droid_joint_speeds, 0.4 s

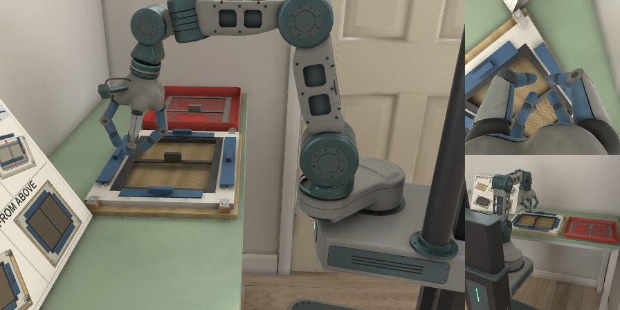R joints -53 48 6 96 2 63 70, 580 156 84, 27 0 -96, 37 -92 10, 37, tips 0 -28 158, 28 0 158, 0 28 157, -28 0 158. Torso joints 428. Base. Camera 130 1011 487, 23 -88 -42, -97 -25 1

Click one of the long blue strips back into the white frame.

[0.50, -0.39, 0.71, -0.94, -0.03, 0.69, -1.25, 0.77, 0.000, 0.000, 0.000, 0.000, 0.000, 0.000, 0.000, 0.000, 0.000, 0.000, 0.000, 0.000, -0.002, 0.000, 0.000, 0.000]
